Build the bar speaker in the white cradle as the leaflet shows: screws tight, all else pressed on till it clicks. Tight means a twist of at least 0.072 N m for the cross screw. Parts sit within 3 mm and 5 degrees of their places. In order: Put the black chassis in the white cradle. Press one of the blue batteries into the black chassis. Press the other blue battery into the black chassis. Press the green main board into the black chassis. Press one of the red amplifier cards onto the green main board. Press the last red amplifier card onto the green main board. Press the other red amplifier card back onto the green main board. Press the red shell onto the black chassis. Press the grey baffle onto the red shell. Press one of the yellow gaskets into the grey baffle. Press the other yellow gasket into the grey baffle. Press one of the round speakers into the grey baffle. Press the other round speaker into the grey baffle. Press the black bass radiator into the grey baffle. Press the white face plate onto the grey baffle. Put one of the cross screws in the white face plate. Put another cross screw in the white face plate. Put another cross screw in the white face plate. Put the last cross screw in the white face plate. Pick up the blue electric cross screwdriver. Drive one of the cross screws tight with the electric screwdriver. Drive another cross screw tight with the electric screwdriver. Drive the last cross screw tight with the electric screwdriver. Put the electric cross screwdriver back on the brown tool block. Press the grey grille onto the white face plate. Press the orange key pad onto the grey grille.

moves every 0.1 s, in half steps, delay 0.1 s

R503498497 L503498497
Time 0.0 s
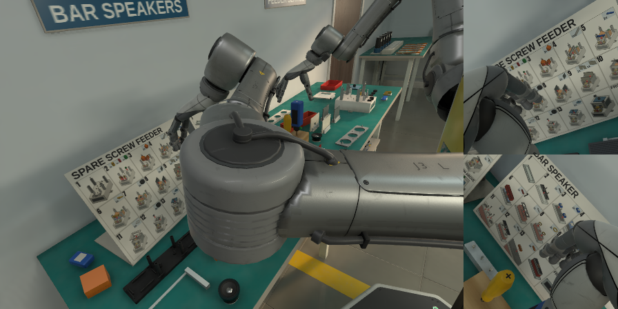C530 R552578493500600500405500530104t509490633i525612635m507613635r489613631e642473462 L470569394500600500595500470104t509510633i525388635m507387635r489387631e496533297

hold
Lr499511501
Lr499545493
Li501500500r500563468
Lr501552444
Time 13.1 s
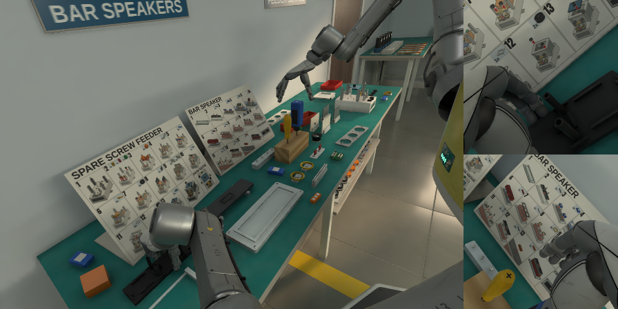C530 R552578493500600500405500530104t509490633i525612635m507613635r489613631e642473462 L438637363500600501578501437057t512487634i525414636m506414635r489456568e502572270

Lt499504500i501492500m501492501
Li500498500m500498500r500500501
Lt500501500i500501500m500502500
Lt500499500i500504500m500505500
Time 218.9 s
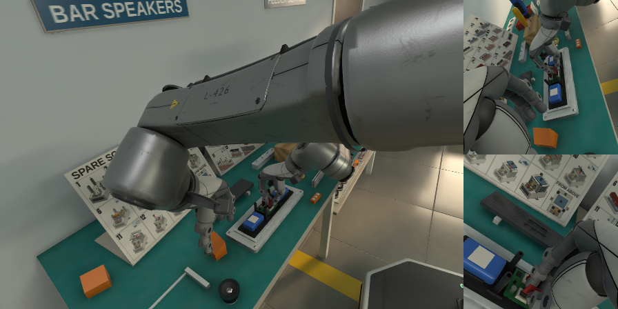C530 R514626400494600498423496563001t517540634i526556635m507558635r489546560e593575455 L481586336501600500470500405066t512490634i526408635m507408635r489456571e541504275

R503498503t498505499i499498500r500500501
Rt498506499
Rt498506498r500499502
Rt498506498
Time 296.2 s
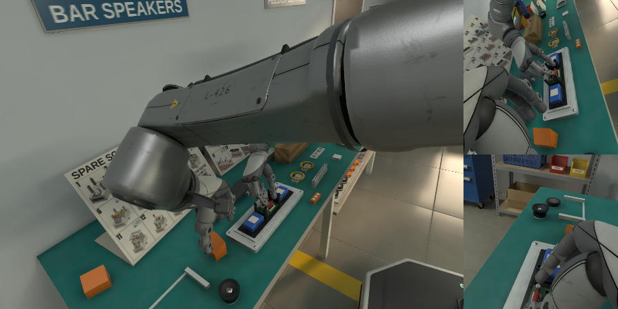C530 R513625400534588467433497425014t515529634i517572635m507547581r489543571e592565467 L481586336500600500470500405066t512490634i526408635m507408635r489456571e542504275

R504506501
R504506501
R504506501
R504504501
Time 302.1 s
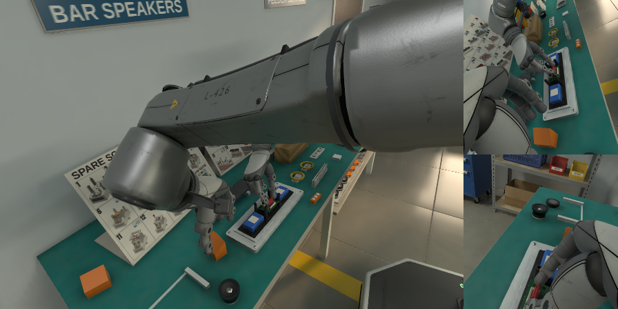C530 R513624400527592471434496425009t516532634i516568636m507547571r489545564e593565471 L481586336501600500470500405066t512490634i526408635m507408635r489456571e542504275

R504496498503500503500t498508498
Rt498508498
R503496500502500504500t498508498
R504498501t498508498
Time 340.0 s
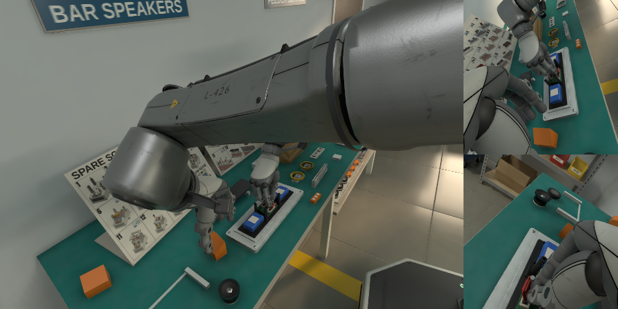C530 R513628400505599491437496423000t518545635i518557636m506547573r489545566e596565475 L481586336500600500470500405066t512490634i526408635m507408635r489456571e542504275

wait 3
R504500501
hold
R503498500502500501500
hold
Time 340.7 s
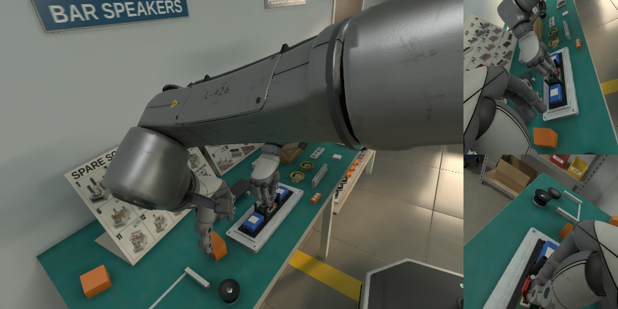C530 R513628400505600491437497423000t518545635i518557636m506547573r489545566e596565475 L481586336500600500470500405066t512490634i526408635m507408635r489456571e542504275

hold
hold
hold
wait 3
R504498501
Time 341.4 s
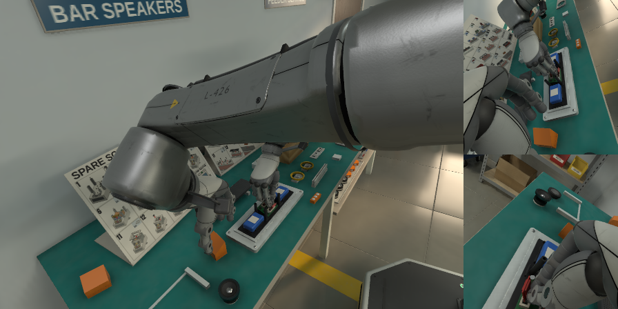C530 R513628400505600492437497423000t518545635i518557636m506547573r489545566e596565475 L481586336500600500470500405066t512490634i526408635m507408635r489456571e542504275

hold
hold
R503498500500498503500
hold
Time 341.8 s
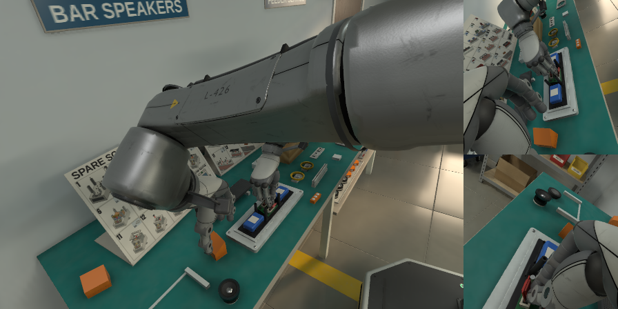C530 R513628400504600492437496422000t518545635i518557636m506547573r489545566e596565476 L481586336500600500470500405066t512490634i526408635m507408635r489456571e542504275

R503500500500500500500
hold
R503498500
hold
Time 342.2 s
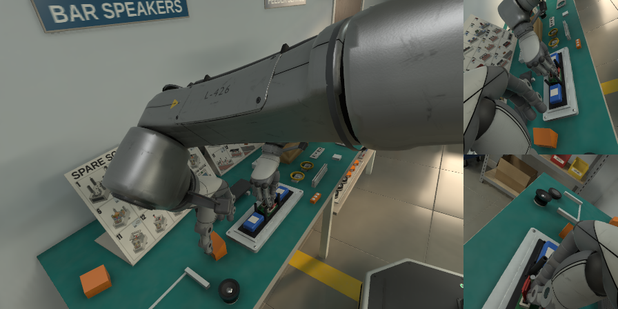C530 R513628400504600492437496422000t518545635i518557636m506547573r489545566e596565475 L481586336500600500470500405066t512490634i526408635m507408635r489456571e542504275

R503498500502500501500
hold
R504498501
hold
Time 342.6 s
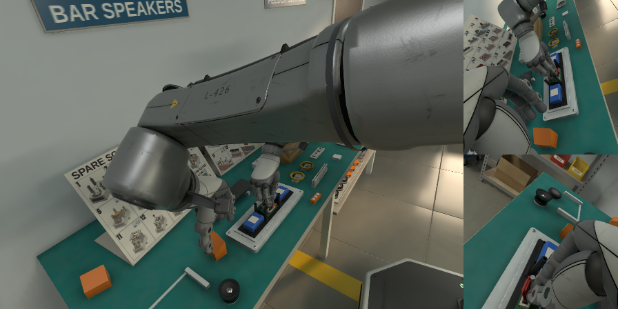C530 R513628400504600492437497422000t518545635i518557636m506547573r489545566e596565475 L481586336500600500470500405066t512490634i526408635m507408635r489456571e542504275

hold
R503498500
hold
hold
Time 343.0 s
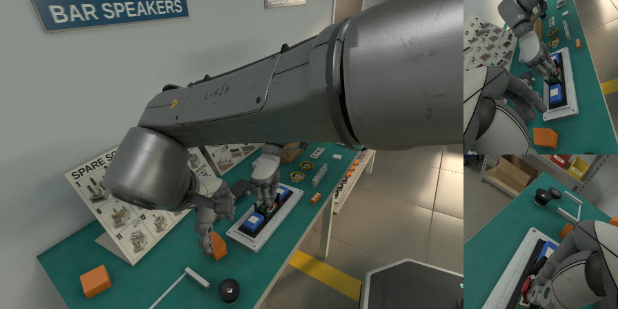C530 R513628400504600492437497422000t518545635i518557636m506547573r489545566e596565476 L481586336500600500470500405066t512490634i526408635m507408635r489456571e542504275

hold
R503498500
hold
hold
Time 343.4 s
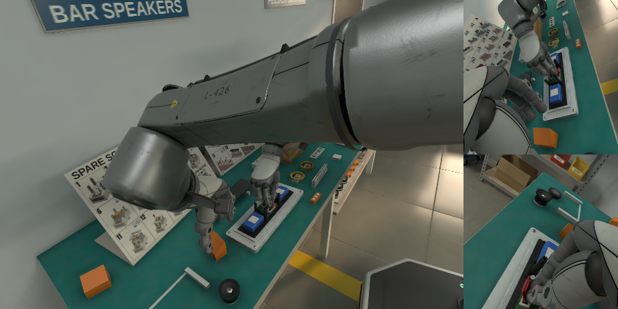C530 R513628400504600492437497422000t518545635i518557636m506547573r489545566e596565475 L481586336500600500470500405066t512490634i526408635m507408635r489456571e542504275

R503498500500500503500
hold
hold
hold
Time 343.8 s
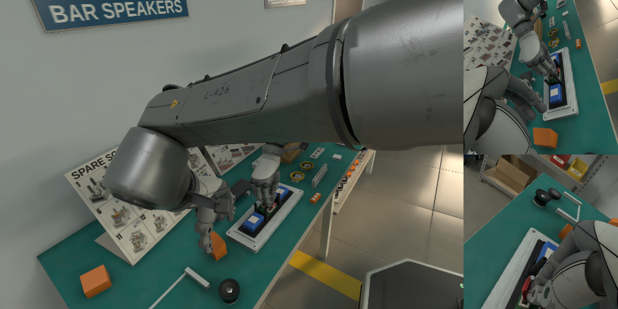C530 R513628400503600492437496422000t518545635i518557636m506547573r489545566e596565476 L481586336500600500470500405066t512490634i526408635m507408635r489456571e542504275

hold
hold
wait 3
R503498500502500501500
hold
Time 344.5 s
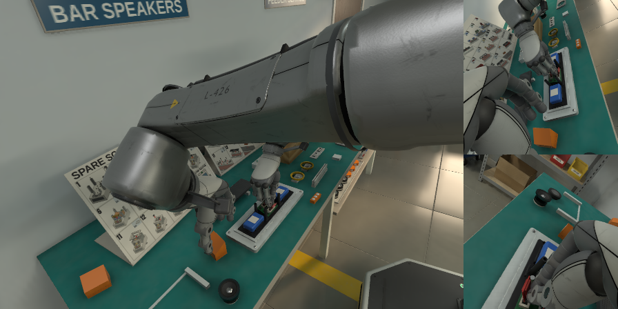C530 R513628400503600493437496422000t518545635i518557636m506547573r489545566e596565476 L481586336500600500470500405066t512490634i526408635m507408635r489456571e542504275

hold
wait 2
R504498501
hold
hold
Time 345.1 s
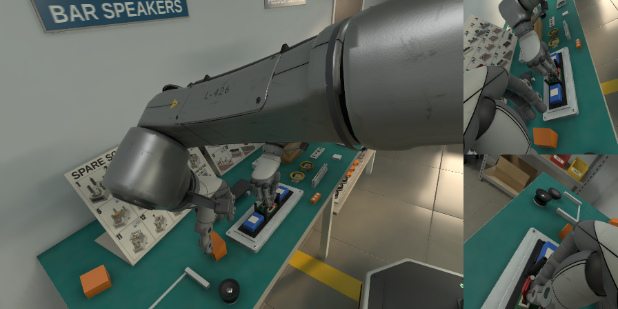C530 R513628400502600493437496422000t518545635i518557636m506547573r489545566e596565476 L481586336500600500470500405066t512490634i526408635m507408635r489456571e542504275

hold
hold
hold
R503498500502500501500
hold
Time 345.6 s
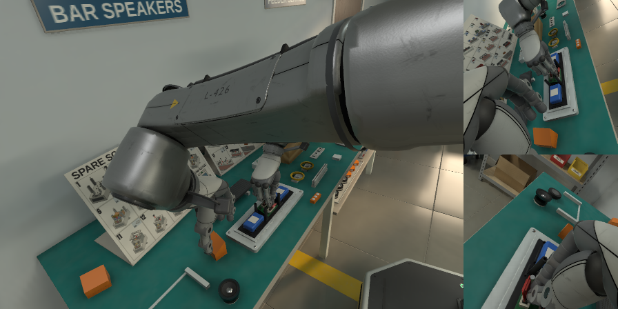C530 R513628400502600494437496422000t518545635i518557636m506547573r489545566e596565476 L481586336500600500470500405066t512490634i526408635m507408635r489456571e542504275

hold
hold
hold
hold
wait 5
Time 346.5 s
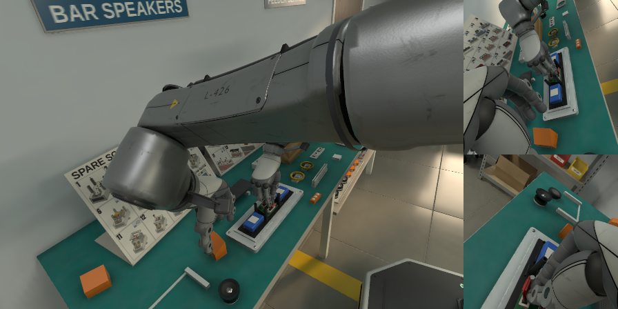C530 R513628400502600494437496422000t518545635i518557636m506547573r489545566e596565476 L481586336500600500470500405066t512490634i526408635m507408635r489456571e542504275

hold
hold
R503498500502500501500
hold
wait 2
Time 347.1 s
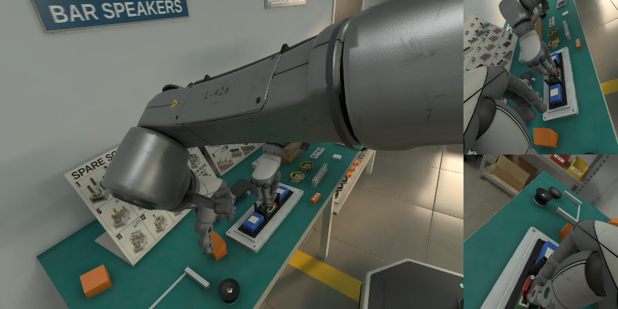C530 R513628400502600494437497422000t518545635i518557636m506547573r489545566e596565476 L481586336500600500470500405066t512490634i526408635m507408635r489456571e542504275

hold
R504500501
hold
hold
R503498500
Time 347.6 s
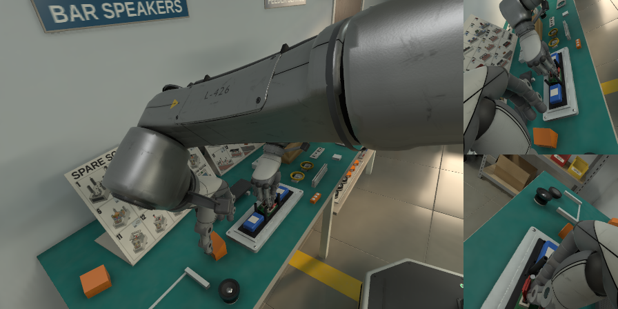C530 R513628400502600494437497422000t518545635i518557636m506547573r489545566e596565476 L481586336500600500470500405066t512490634i526408635m507408635r489456571e542504275

R503498500500500503500
hold
hold
hold
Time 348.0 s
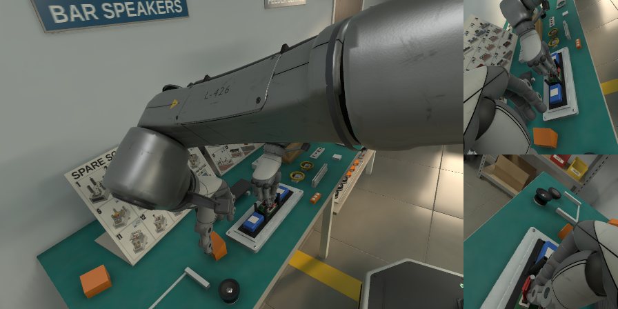C530 R513628400500600494438496422000t518545635i518557636m506547573r489545566e596565476 L481586336500600500470500405066t512490634i526408635m507408635r489456571e542504275

hold
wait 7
R503498500502500501500
hold
hold
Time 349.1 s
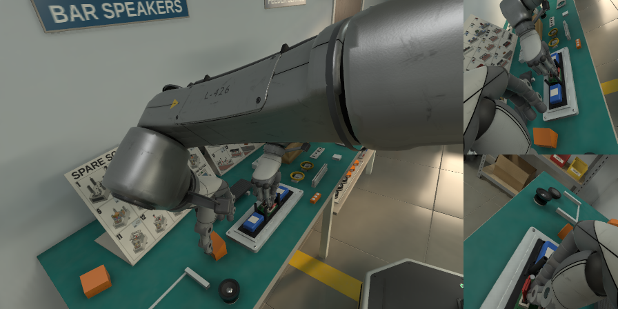C530 R513628400500600495438496422000t518545635i518557636m506547573r489545566e596565476 L481586336500600500470500405066t512490634i526408635m507408635r489456571e542504275

hold
hold
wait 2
R504498501
hold
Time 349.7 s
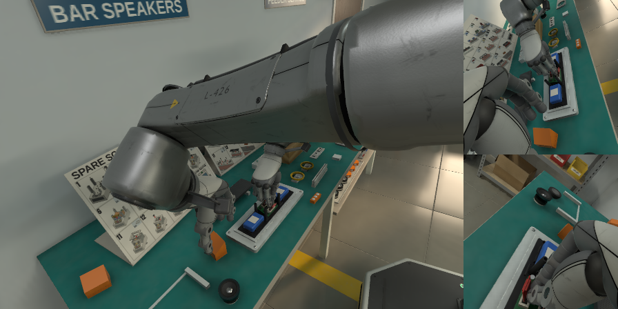C530 R513628400500600495438496422000t518545635i518557636m506547573r489545566e596565476 L481586336500600500470500405066t512490634i526408635m507408635r489456571e542504275

hold
hold
R503498500502498501500
hold
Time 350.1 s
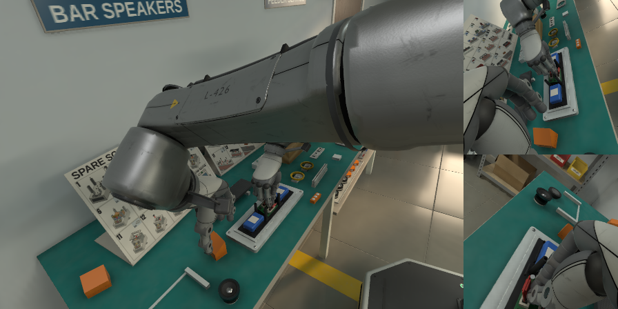C530 R513628400500600496438496422000t518545635i518557636m506547573r489545566e596565476 L481586336500600500470500405066t512490634i526408635m507408635r489456571e542504275

hold
hold
hold
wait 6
R503498500500500503500
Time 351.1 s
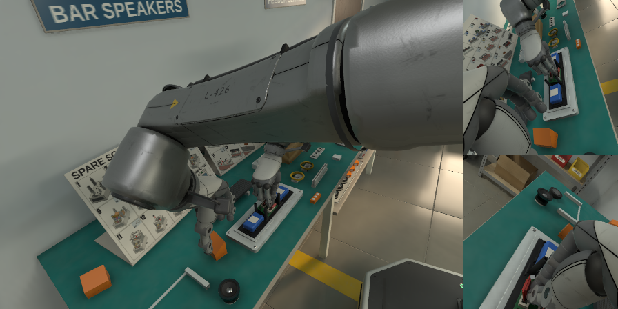C530 R513628400500600496438497421000t518545635i518557636m506547573r489545566e596565476 L481586336500600500470500405066t512490634i526408635m507408635r489456571e542504275

hold
hold
hold
hold
hold
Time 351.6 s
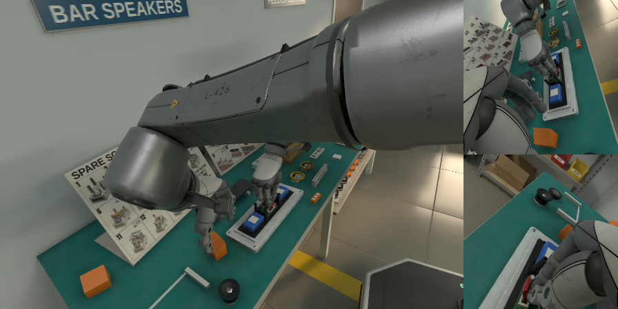C530 R513628400499600496438496421000t518545635i518557636m506547573r489545566e597566476 L481586336500600500470500405066t512490634i526408635m507408635r489456571e542504275

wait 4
R504498501502500501500
Rt500503499i500497499m500500502r500499501
Rt499497500i499503500m500500505r500499504
Rt499493500i499507500m500500506r500499505
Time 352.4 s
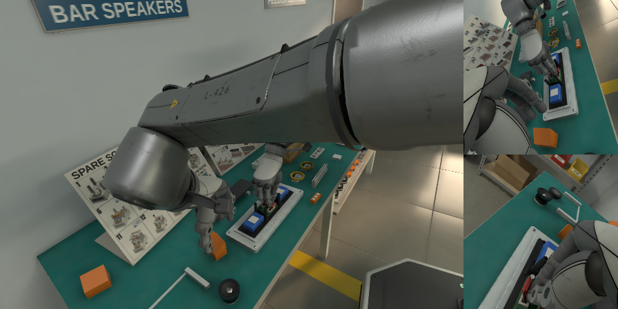C530 R513628400498600497438496421000t517544635i518558636m506547576r489544567e597566476 L481586336500600500470500405066t512490634i526408635m507408635r489456571e542504275

Rt499493500m500500502
Rt499494500i499505500m500500502r500500502
Rt500498500
Ri500501500
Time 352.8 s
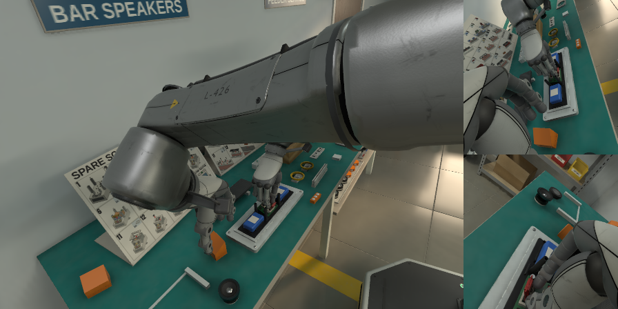C530 R513628400498600497438496421002t516537635i517564635m507547580r489544571e597566476 L481586336500600500470500405066t512490634i526408635m507408635r489456571e542504275

hold
hold
R502498501500502500500
hold
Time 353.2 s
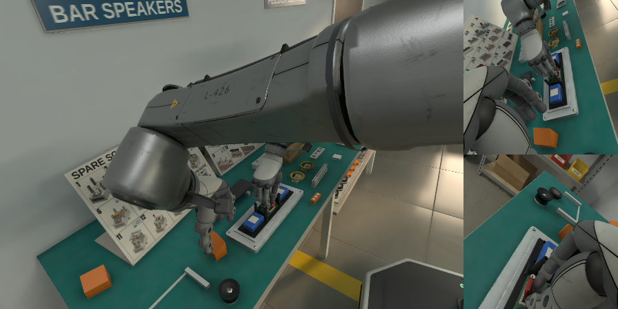C530 R513628400498600497438496422002t516537635i517564635m507547580r489544571e597566476 L481586336500600500470500405066t512490634i526408635m507408635r489456571e542504275

R499498502500502500500
hold
R502496501500502500500
R502496501t500500499
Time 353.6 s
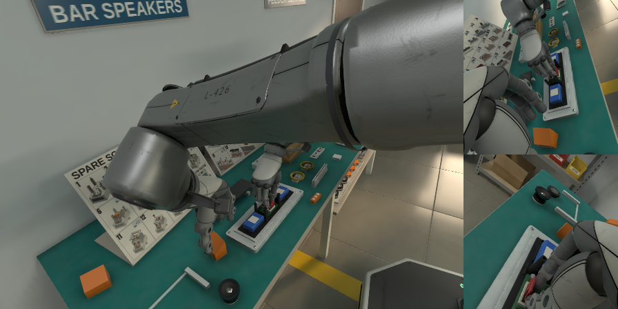C530 R512628400499600497437496423002t516537635i517564635m507547580r489544571e597566476 L481586336500600500470500405066t512490634i526408635m507408635r489456571e542504275

R500498503500502500500
hold
R500498503500502500500
hold
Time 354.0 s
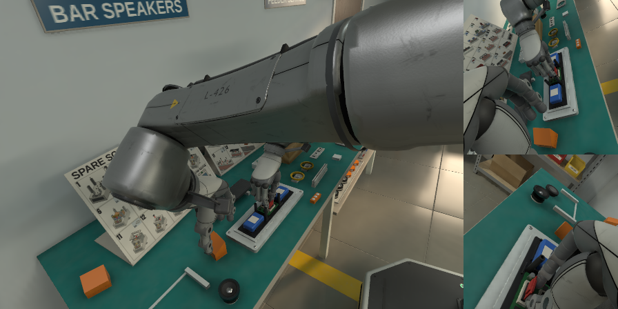C530 R512628401499600497436497423002t516537634i517564635m507547580r489544571e597566476 L481586336500600500470500405066t512490634i526408635m507408635r489456571e542504275

R500498503499502502500
R500498503499504502500
hold
R502498501
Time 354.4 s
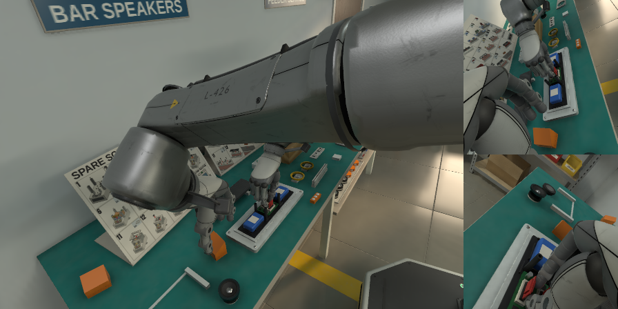C530 R511628401498600496434496425002t516537634i517564635m507547580r489544571e597566476 L481586336500600500470500405066t512490634i526408635m507408635r489456571e542504275

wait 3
R503498503
R503500503
R502502501
R502502501
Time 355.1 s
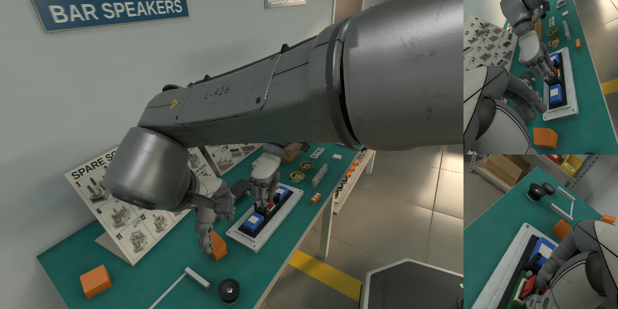C530 R511628401498600496434496425002t516537634i517564635m507547580r489544571e597566476 L481586336500600500470500405066t512490634i526408635m507408635r489456571e542504275

R503502500
R503502500t500500501
R503502500
R503502500
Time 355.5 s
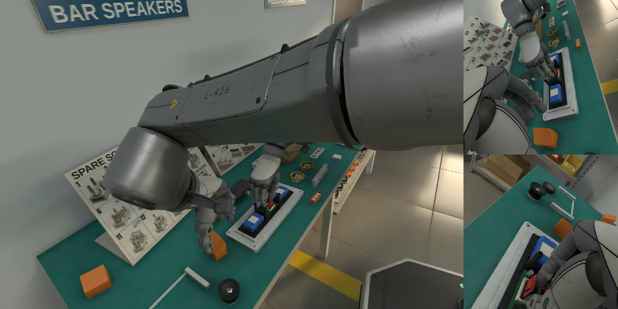C530 R511629401498600496434496425002t516537634i517564635m507547580r489544571e597567476 L481586336500600500470500405066t512490634i526408635m507408635r489456571e542504275

R504502501
R503502503
R502502501
Rt500499500
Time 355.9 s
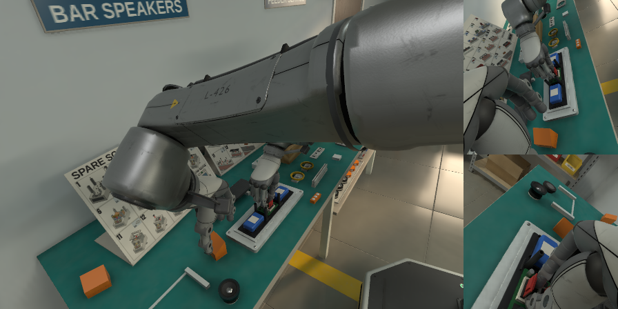C530 R511630401498600496434496425002t516538635i517564635m507547580r489544571e597567476 L481586336500600500470500405066t512490634i526408635m507408635r489456571e542504275

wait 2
R503502503
hold
R503504500t500499500
R503506500
hold
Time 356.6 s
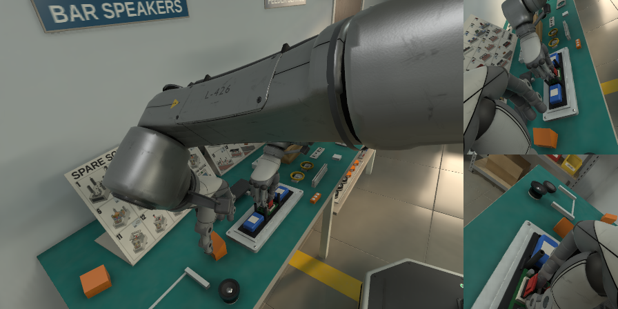C530 R511630401498600496434496425002t516537634i517564635m507547580r489544571e597567475 L481586336500600500470500405066t512490634i526408635m507408635r489456571e541504275

Rt500499500
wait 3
R504502501
R504498501i500501500
R503496500
R503492500
R503488500t500499501
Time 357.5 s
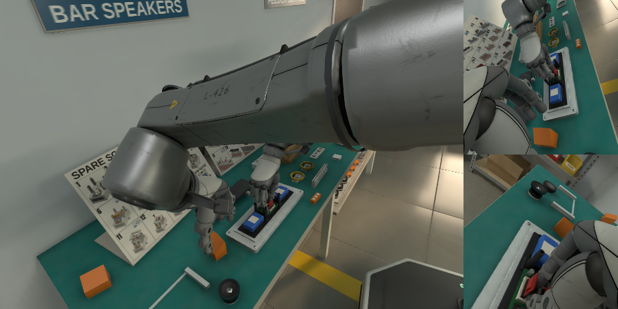C530 R511630401498600496434496425002t516537634i517564635m507547580r489544571e597567476 L481586336501600500470500405066t512490634i526408635m507408635r489456571e542504275

R504488501t499497501i499503500
R502488501t499494500i499506500
R502488501t500499500i500502500
R503490500500500497500t500498499i500503500
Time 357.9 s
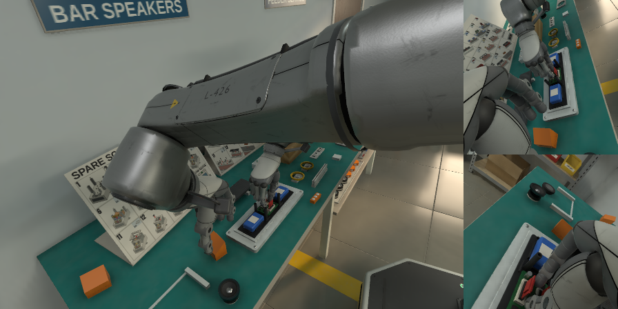C530 R511628401498600496434496425008t516533635i517567635m507547580r489544571e597566476 L481586336500600500470500405066t512490634i526408635m507408635r489456571e542504275

R503494500497500495500t499496500i499506500e491488495
R503496500492500493500t499495500i499506500e491490495
R504498501492500491500
R504498501492500491500
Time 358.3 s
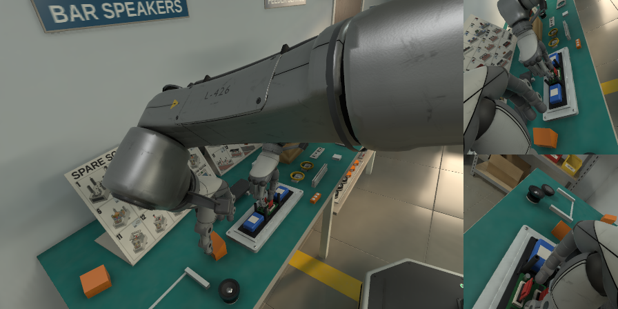C530 R511627401502600493434496425015t515529634i516572635m507547580r489544571e596564476 L481586335501600500470500405066t512490634i526408635m507408635r489456571e542504275

R502498501492500491500
R503498500491500489500
R503498500491502489500
R503500500492502491500
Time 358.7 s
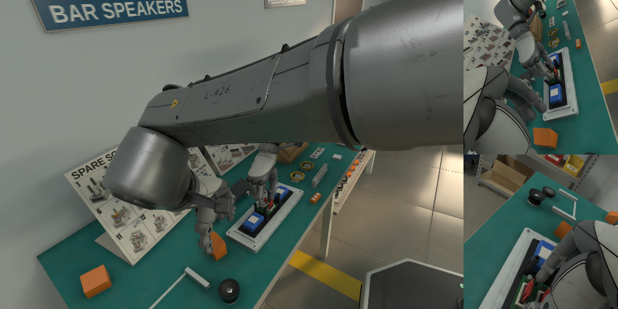C530 R512627401510599487434497425016t515528634i516573635m507547580r489544571e595564475 L481586336500600500470500405066t512490634i526408635m507408635r489456571e542504275

R502498501492500491500
R503498500492500491500
R503498500492500491500
R502498501492500491500
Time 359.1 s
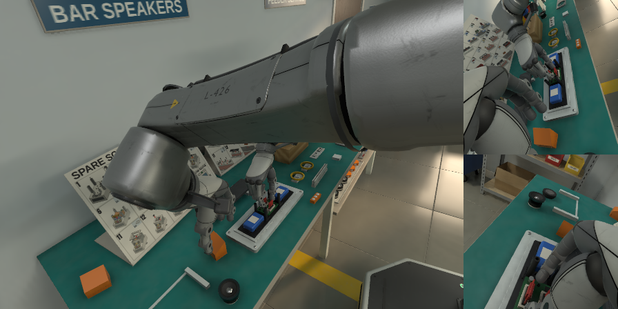C530 R512627401518597481433498426016t515528634i516573635m507547580r489544571e594564472 L481586336500600500470500405066t512490634i526408635m507408635r489456571e542504275

R504498501492500491500
R504498501491500489500
R503498500491500489500
R503500500492500491500
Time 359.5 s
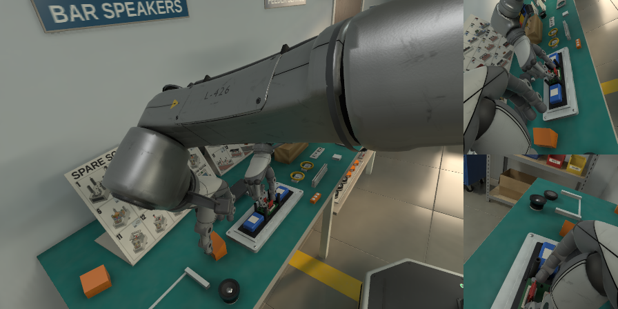C530 R512627400525593475433498426016t515528634i516573635m507547580r489544571e593565469 L481586336500600500470500405066t512490634i526408635m507408635r489456571e542504275

R504500501492500491500
R504498501492500491500
R503498500492500491500
hold
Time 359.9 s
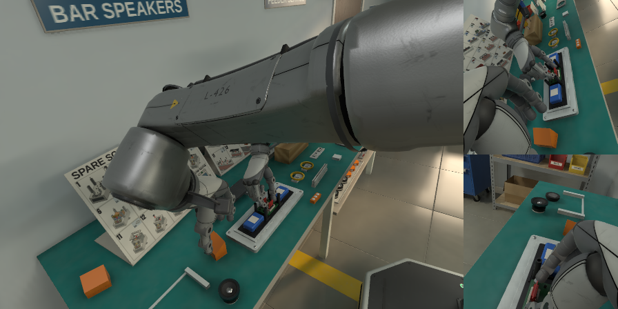C530 R512627400532590469433498426016t515528634i516573635m507547580r489544571e592566466 L481586336500600500470500405066t512490634i526408635m507408635r489456571e542504275

R503498500498500499500
hold
hold
R506496500
hold
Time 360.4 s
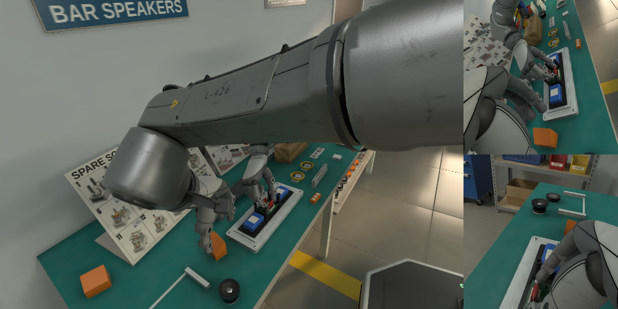C530 R512627400533589468433499426016t515528634i516573635m507547580r489544571e592566466 L481586336500600500470500405066t512490634i526408635m507408635r489456571e542504275

R507496501500498500500
hold
R506496500
hold
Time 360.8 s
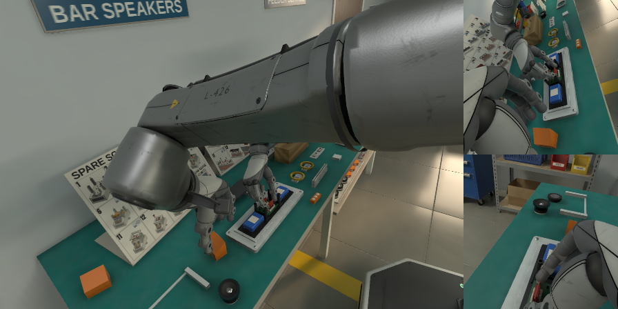C530 R513627400534589468434499425016t515528634i516573635m507547580r489544571e592566466 L481586336500600500470500405066t512490634i526408635m507408635r489456571e542504275

hold
hold
Rt501505500i500497500
Rt501507500i500496500
Ri500495500
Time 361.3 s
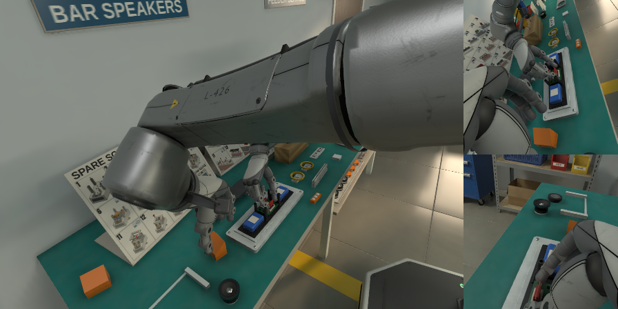C530 R513627400534589468434499425010t516533635i516571636m507547580r489544571e592566466 L481586336500600500470500405066t512490634i526408635m507408635r489456571e542504275

Rt500502500i500495500
Rt500503499i500497499r500500499
Rm500500498r500500498
Rt500504499m500500497r500500497
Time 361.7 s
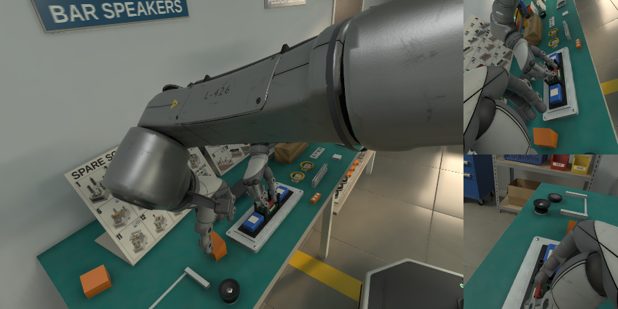C530 R513627400534589468434499425010t516533635i516570635m507547580r489544570e592566466 L481586336500600500470500405066t512490634i526408635m507408635r489456571e542504275

hold
hold
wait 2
R503496500
R503494500
